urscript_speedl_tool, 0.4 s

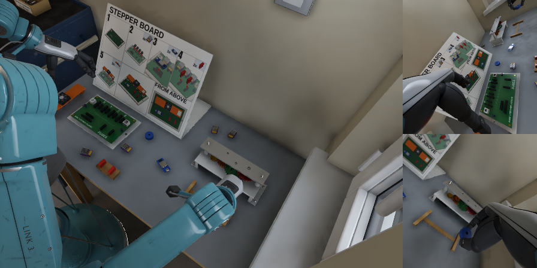R 101 663 265, 0 100 -1, 63 0 78, 12, tips 15 28 124, 15 65 125, 6 45 63. L -346 606 625, 0 100 0, -95 0 -31, 96, tips 15 12 123, 21 -106 124, 4 -106 125. Base. Camera 786, 6 81 58, 100 -7 0

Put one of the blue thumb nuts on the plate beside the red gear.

speedl(in_tool([-0.039, 0.120, -0.066, 0.00, 0.00, 0.00]), a=5) # right
rq_move(255) # right
set_thumb([0.001, -0.007, 0.001]) # right
set_index([0.000, 0.007, 0.002]) # right
set_middle([0.000, 0.000, 0.005]) # right
speedl(in_tool([0.000, 0.000, 0.000, 0.00, 0.00, 0.00]), a=5) # left
rq_move(0) # left
set_thumb([0.000, 0.000, 0.000]) # left
set_index([0.000, 0.000, 0.000]) # left
set_middle([0.000, 0.000, 0.000]) # left
set_base([0.000, 0.000, 0.000])
